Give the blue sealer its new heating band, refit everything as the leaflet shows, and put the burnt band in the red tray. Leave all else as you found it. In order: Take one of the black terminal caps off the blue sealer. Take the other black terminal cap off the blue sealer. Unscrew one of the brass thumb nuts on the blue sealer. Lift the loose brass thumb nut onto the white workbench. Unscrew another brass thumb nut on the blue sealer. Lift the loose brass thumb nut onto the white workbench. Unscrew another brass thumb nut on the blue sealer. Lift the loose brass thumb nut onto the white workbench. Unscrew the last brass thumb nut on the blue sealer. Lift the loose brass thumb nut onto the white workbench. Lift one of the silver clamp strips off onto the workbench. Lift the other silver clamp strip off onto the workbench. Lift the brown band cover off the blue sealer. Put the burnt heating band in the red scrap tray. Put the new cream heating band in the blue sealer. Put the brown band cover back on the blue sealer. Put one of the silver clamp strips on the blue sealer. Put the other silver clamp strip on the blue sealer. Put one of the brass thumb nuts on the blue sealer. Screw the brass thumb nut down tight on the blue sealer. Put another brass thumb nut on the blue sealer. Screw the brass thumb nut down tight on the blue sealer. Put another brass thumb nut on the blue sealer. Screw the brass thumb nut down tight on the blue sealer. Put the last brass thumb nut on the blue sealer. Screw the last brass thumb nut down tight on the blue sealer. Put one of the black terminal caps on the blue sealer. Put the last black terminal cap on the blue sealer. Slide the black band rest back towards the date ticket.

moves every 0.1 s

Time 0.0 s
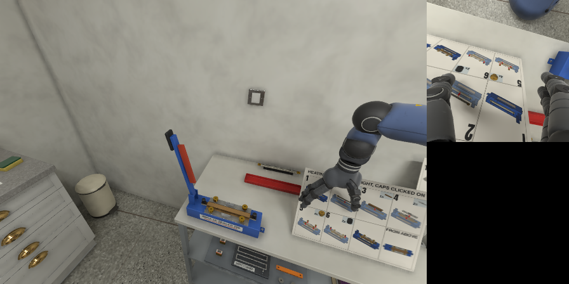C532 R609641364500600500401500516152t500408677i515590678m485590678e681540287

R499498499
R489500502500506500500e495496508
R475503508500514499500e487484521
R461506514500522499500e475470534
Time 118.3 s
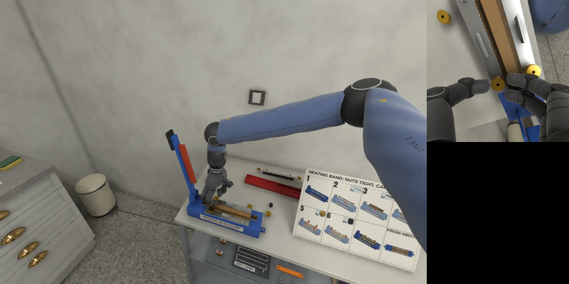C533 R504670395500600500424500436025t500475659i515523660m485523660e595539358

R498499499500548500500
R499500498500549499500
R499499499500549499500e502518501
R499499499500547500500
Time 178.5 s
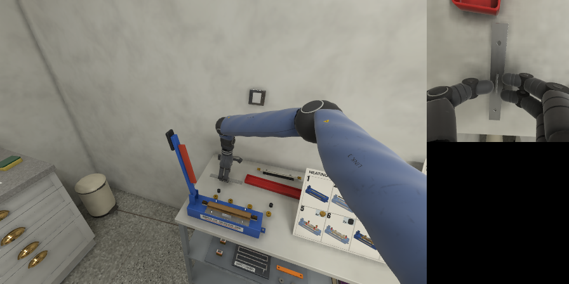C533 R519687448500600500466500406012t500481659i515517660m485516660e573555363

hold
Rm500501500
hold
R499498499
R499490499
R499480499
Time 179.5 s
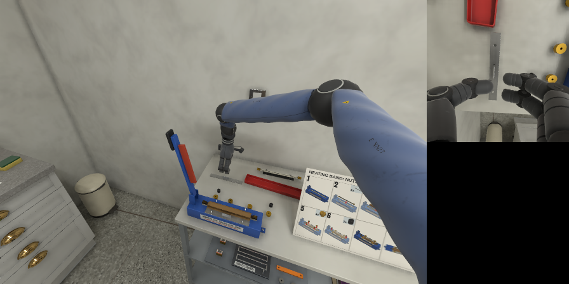C533 R519666444500600501466501406014t500481659i515517660m485517660e578541361

R496477457
R497491448
R496499444
R496500444e525496493
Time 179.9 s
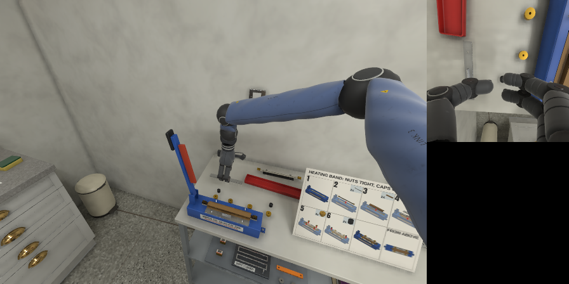C533 R518662421500600501466501406014t500481659i515517660m485517660e593533357

R495500444e522496493
R495500443e522499493
R496500443e519501494
R496500444e518500494
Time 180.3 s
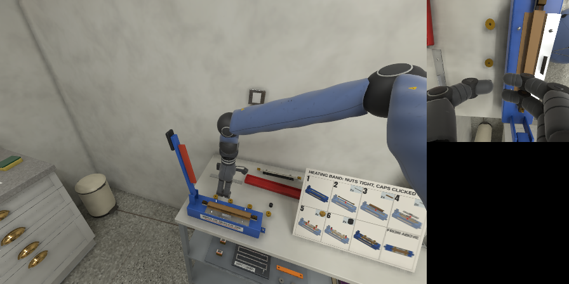C533 R516662397500600502466501406014t500481659i515517660m485517660e603531354

R495501444
R496503444
R496510455
R497520472
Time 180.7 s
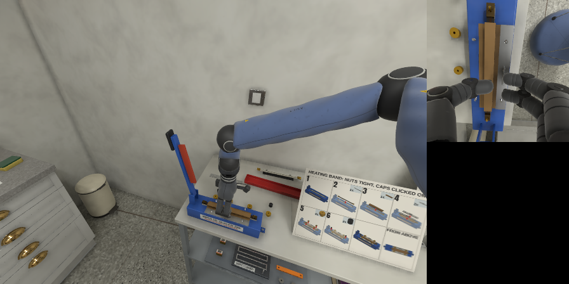C533 R515666376500600501466501406014t500481659i515517660m485517660e609532352

R498521486e499515503
R499516495
R499508498
hold
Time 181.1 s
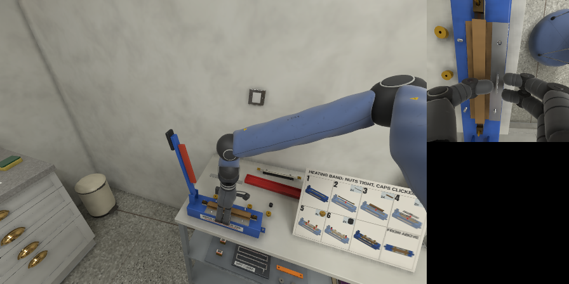C533 R515672373500600500466500406014t500481659i515517660m485517660e608537353

R499499499
hold
Rt500502500i500498500m500499500
Rt500505500i500495500m500495500
Rt500505500i500495500
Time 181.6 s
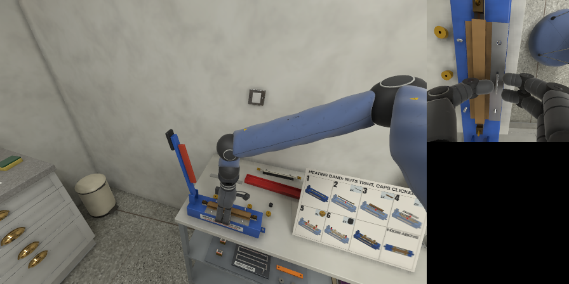C533 R515672374500600500466500406011t500483659i515516660m485516660e608537353

Rt500504500i500495500m500495500
Rt500504500i500495500m500495500
Ri500495500m500495500
Rt500504500i500495500m500495500
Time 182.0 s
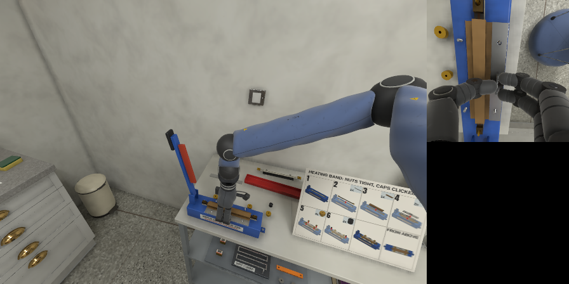C533 R515672374500600500466500406000t500488659i515510660m485510660e608537353

Rt500500499i500499499m500500499
R499498499t500501498i500499498m500500499
hold
R499498499t500503499i500497499m500498500
Rt500504499m500497499
R499497499i500496499
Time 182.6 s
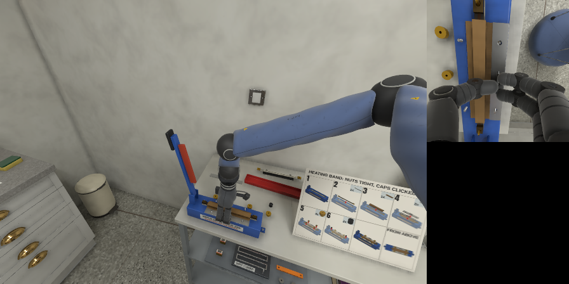C533 R515671373500600500466500406000t500489658i515508660m485509660e608537353

R499496499t500504498m500496498
R499495499t500505497i500495497
R499492499
R499488499t500506496i500494497m500495498
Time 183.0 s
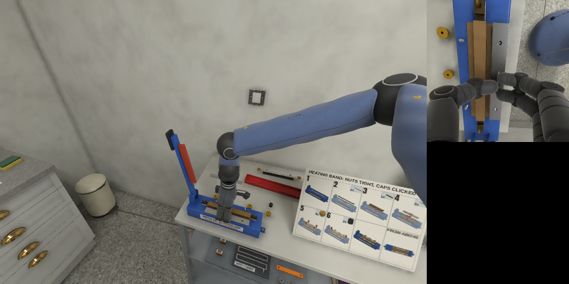C533 R515670373500600500466500406000t500489659i515508660m485509660e608535353

R499485500
R500484502
R508487514t500508495i500493496m500494497
R517492530e510494495
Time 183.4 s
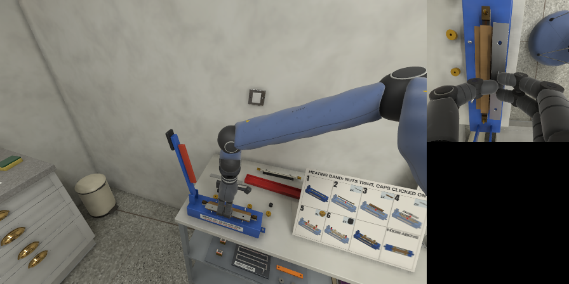C533 R517664377500600500466500406000t500489659i515508660m485508660e610532351

R523496540e508497496
R526498544e509499496
R527500545
R527501545
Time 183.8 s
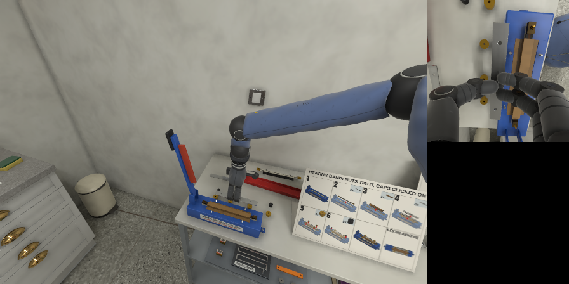C533 R528664396500600499466499406000t500489659i515508660m485508660e614531349

R525510542
R522522536
R514535524e494525507
R505543510e491528508
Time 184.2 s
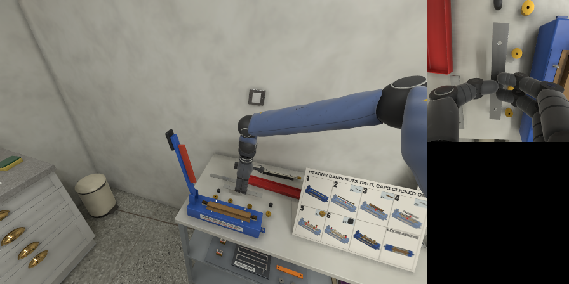C533 R537673411499600499466499406000t500489659i515508660m485508660e613538351

R500540501
R498528498
R499514498
R498504498
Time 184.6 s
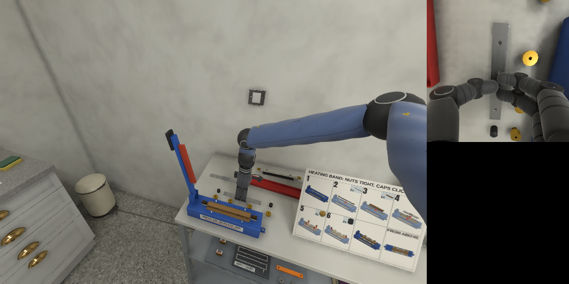C533 R538687412500600500466500406000t500489659i515508660m485508660e611546353

hold
Rt500509495i500492496m500493496
R499500499t500508495i500493496m500494496
Rt500504498i500497498m500497498
Rt500499500i500501500m500501500
Rt500498500i500502500m500502500
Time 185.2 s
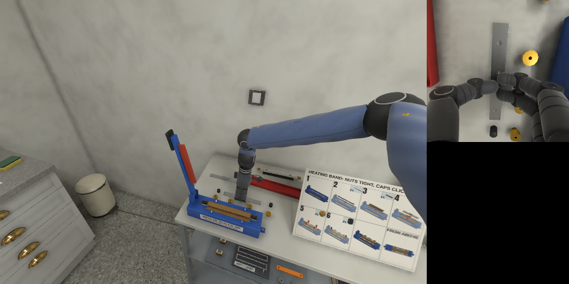C533 R538687412500600500466500406000t500489659i515508660m485508660e611546353

Rt500496500i500503500m500503500
Rt500493500i500508500m500507500
Rt500486501i500515500m500515500
Rt500489500
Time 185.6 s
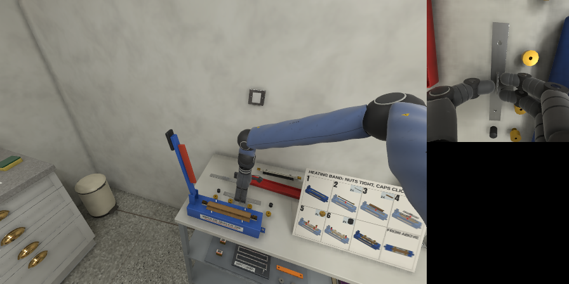C533 R538687412500600500466500406012t500481659i515516660m485515660e611547353

hold
hold
hold
hold
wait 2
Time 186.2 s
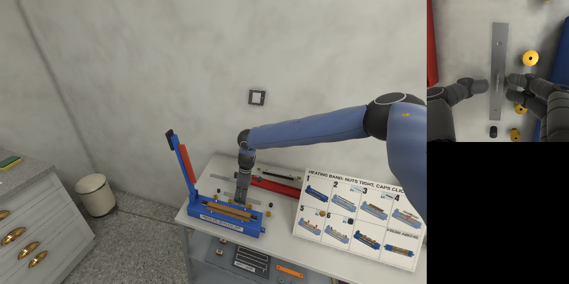C533 R538687412500600500466500406028t500474659i515525660m485525660e611547353

R499497499
R499489499
R499478500
R498463499
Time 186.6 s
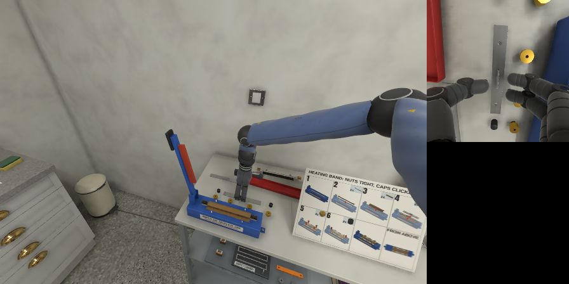C533 R538681412500600500466500406028t500474659i515525660m485525660e612544352

R498449497e504469494
R491447488e504468493
R482453474e501472494
R474470462e498482497
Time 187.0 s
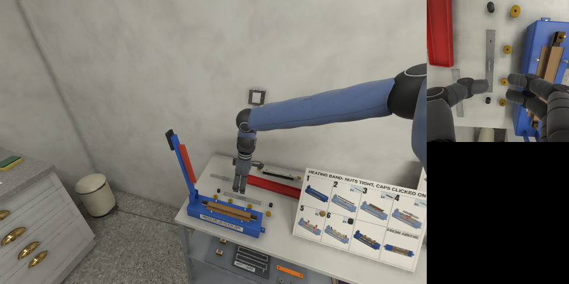C533 R533660404500600501466501406028t500474659i515525660m485525660e614530349

R468485454e494493501
R467500450e492503504
R466509451e489509507
R475522464e488518509
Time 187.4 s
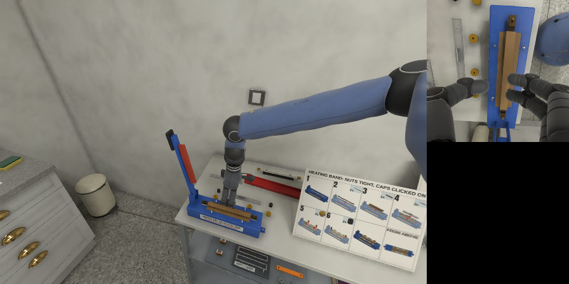C533 R519661384500600501466501406028t500474659i515525660m485525660e611529350

R487533481e493525508
R495532492
R499521497
R499509499
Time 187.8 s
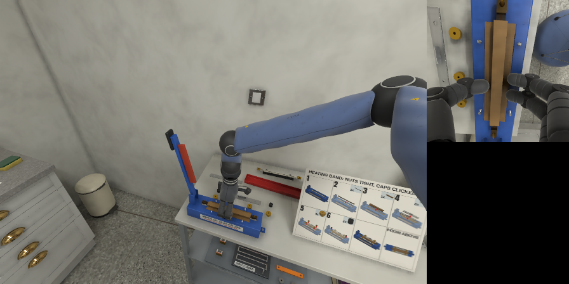C533 R517673381500600500466500406028t500474659i515525660m485525660e608537353

hold
hold
hold
Rt500504500i500498500m500498500
Rt500507500i500495500m500495500
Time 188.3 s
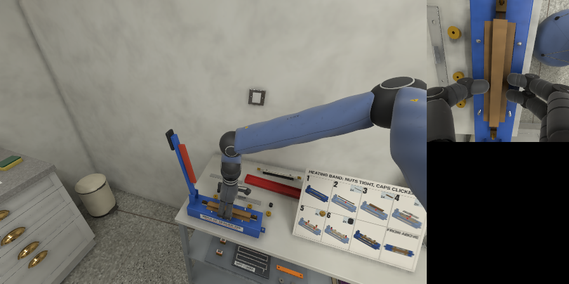C533 R517673381500600500466500406027t500475659i515524660m485525660e609538353

Ri500495500
Ri500495500m500495500
Rt500502500i500495500m500495500
Rt500497500i500495500m500495500
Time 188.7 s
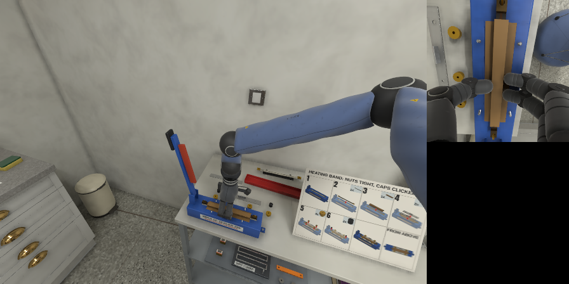C533 R517673381500600500466500406016t500480659i515519660m485519660e609538353

Ri500495500m500495500
Ri500494500m500495500
Ri500501500m500495500
Rt500502500i500499500m500499500
Rt500504499i500498499m500499499
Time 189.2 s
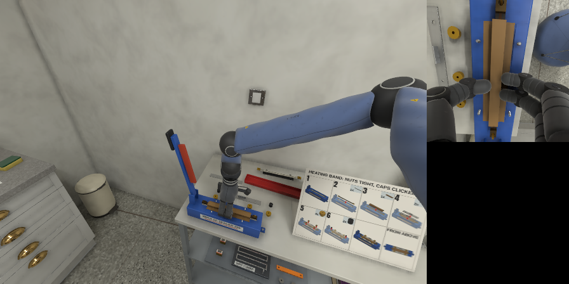C533 R517673381500600500466500406014t500478659i515515661m485514661e609538353

R500499500t500505498i500497498
R499498500m500498498
Ri500496498m500496498
R499498499t500504498
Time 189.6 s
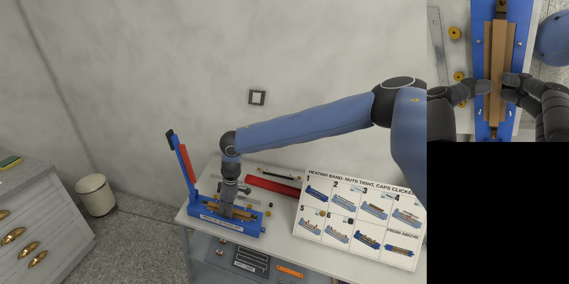C533 R517673381500600500466500406013t500479659i515514660m485514660e609537353

R499496499t500505498i500495498
R499494499
R499491499
R499489499
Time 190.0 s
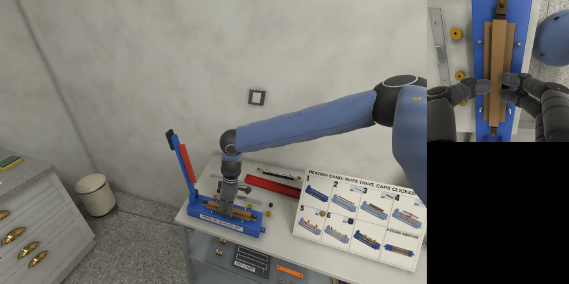C533 R517671381500600500466500406012t500479659i515514660m485514660e609536352

R499485499
R499481500
R502479510
R505478525e498486498
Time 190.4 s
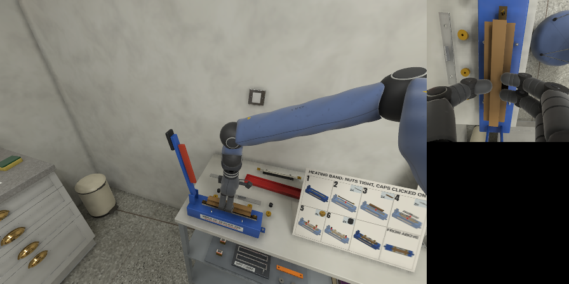C533 R518663383500600500466500406012t500479659i515514660m485514660e610532351

R507484540e495490500
R509491549e492498503
R511497552e489503505
R512498553e486504506
